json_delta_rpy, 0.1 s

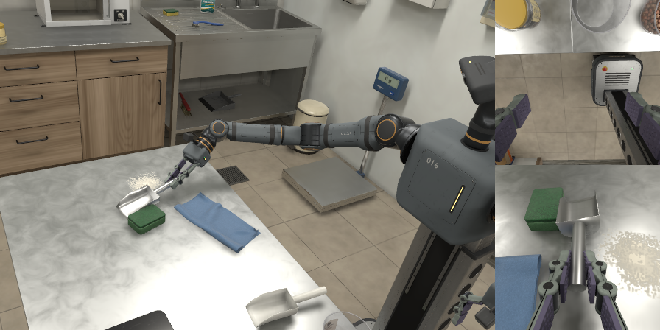R 613 -572 53, 80 26 -54, 25 -96 -8, 16. L 402 336 239, 0 0 -100, 0 -100 0, 106. Camera 1118 483 900, -50 -67 -54, -84 52 14

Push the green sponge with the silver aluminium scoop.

{"right": {"position": {"x": 0.2, "y": -0.5, "z": 3.6}, "rotation": {"roll": 0.3, "pitch": 0.0, "yaw": 0.0}, "grip": 0.07}}
